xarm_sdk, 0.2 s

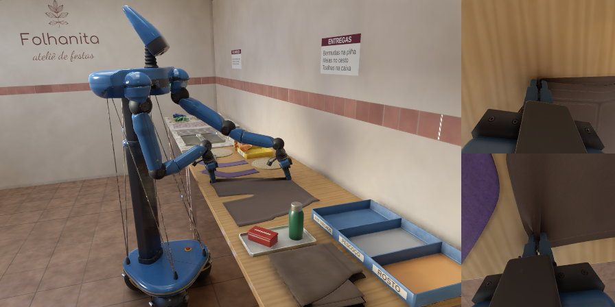R 319 98 16, 13 9 -99, 57 -82 0, 11. L 753 246 18, 27 11 -96, 38 -92 0, 9. Base. Camera 1037 -1632 720, -31 91 -28, 95 32 -4
right.set_servo_cartesian([319.3, 97.7, 16.3, 179.9, -9.2, 34.4])
right.set_gripper_position(97)
left.set_servo_cartesian([752.7, 245.7, 18.3, 179.7, -17.1, 22.6])
left.set_gripper_position(78)
base.move(0.0, 0.0, 0.0)

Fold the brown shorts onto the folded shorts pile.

right.set_servo_cartesian([319.5, 97.8, 17.0, 179.9, -9.2, 34.4])
right.set_gripper_position(54)
left.set_servo_cartesian([751.2, 247.2, 12.9, 180.1, -16.9, 22.5])
left.set_gripper_position(63)
base.move(-0.1, 0.1, 0.0)
